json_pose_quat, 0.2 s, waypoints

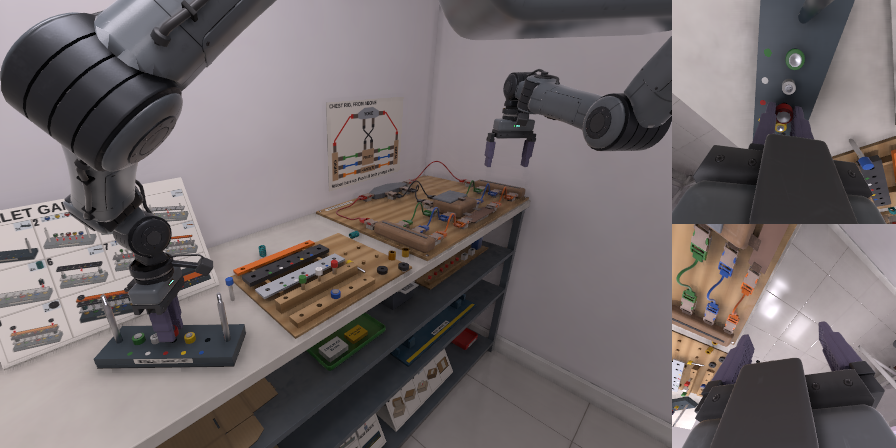R 590 -188 256, 0 0 -100, 0 -100 0, 94. L 67 608 53, 0 0 -100, 100 7 0, 24. Base. Camera -407 239 490, 91 8 -40, 8 -100 -2
{"right": {"position": [0.590, -0.188, 0.256], "rotation": [0.000, 1.000, 0.000, 0.000], "gripper": 0.094}, "left": {"position": [0.067, 0.608, 0.053], "rotation": [0.001, -0.680, -0.733, -0.002], "gripper": 0.024}, "base": [0.000, 0.000, 0.000]}

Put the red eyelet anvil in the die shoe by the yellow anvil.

{"left": {"position": [0.068, 0.607, 0.051], "gripper": 0.000}}
